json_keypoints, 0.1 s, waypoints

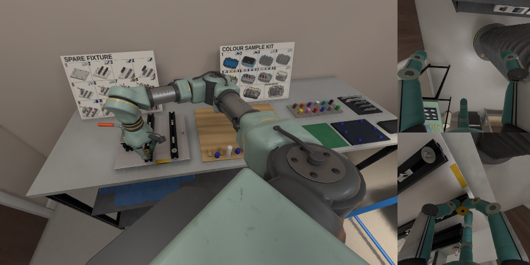R 454 -125 68, 0 0 -100, 4 100 0, 16, tips 0 -16 146, 13 0 144, -8 16 145. L 306 333 324, 0 0 -100, 0 -100 0, 142, tips 0 82 147, 71 -41 147, -71 -41 147. Base. Head -43 49. Camera 81 -52 554, 48 -45 -75, -68 -74 0
{"right": {"points": [454.4, -124.7, 187.6, 453.2, -142.5, 67.6, 454.8, -106.9, 67.6], "thumb": [0.0, -16.2, 146.2], "index": [12.9, 0.4, 143.7], "middle": [-8.3, 16.4, 145.3]}, "left": {"points": [305.4, 333.8, 443.6, 305.7, 252.4, 323.8, 305.3, 414.5, 323.3], "thumb": [0.0, 82.0, 146.6], "index": [71.1, -41.0, 146.5], "middle": [-71.1, -41.0, 146.5]}, "base": [0.0, 0.0, 0.000], "head": [-0.744, 0.851]}

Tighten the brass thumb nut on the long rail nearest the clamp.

{"right": {"points": [457.5, -125.8, 189.2, 455.7, -143.4, 69.2, 459.1, -107.3, 69.3], "thumb": [1.0, 9.8, 130.2], "index": [-16.6, -0.3, 125.9], "middle": [10.4, -20.0, 121.3]}, "left": {"points": [306.6, 333.5, 443.3, 306.9, 252.3, 323.4, 306.5, 414.4, 323.2]}, "base": [0.2, 0.0, 0.001], "head": [-0.736, 0.851]}
